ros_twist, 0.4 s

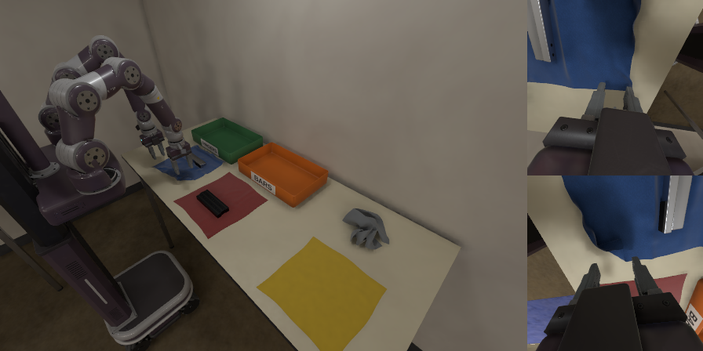R 388 -73 73, -1 -1 -100, 100 1 -1, 60. L 354 123 73, 2 0 -100, -100 0 -2, 35. Base. Camera 32 -1020 760, 53 58 -62, 73 -69 -3

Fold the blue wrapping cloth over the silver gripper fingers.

right_twist: {linear: {x: 0.004, y: 0.009, z: -0.013}, angular: {x: 0.00, y: -0.02, z: 0.00}}
right_gripper: {position: 0.060}
left_twist: {linear: {x: -0.072, y: 0.025, z: -0.042}, angular: {x: 0.00, y: -0.01, z: 0.00}}
left_gripper: {position: 0.032}
cmd_vel: {linear: {x: 0.000, y: 0.000}, angular: {z: 0.000}}
